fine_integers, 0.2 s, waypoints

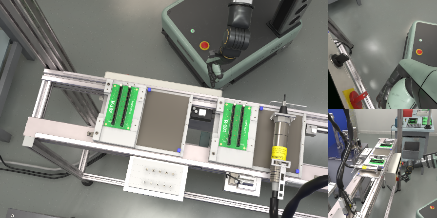R 415 335 656, 39 58 -72, -10 -75 -66, 0, tips 21 44 80, 17 48 124, 6 43 74, -10 40 67. Camera 841 668 1985, -16 -26 -95, -82 57 -1
41477,33493,65601,-23954,3046,-4470,0,2131,4430,8043,1723,4754,12445,591,4337,7440,-990,3972,6661

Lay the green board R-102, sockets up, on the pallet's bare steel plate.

43224,31228,70986,-24104,2463,-4852,0,2127,4370,8054,1699,4796,12483,589,4337,7431,-990,3973,6652
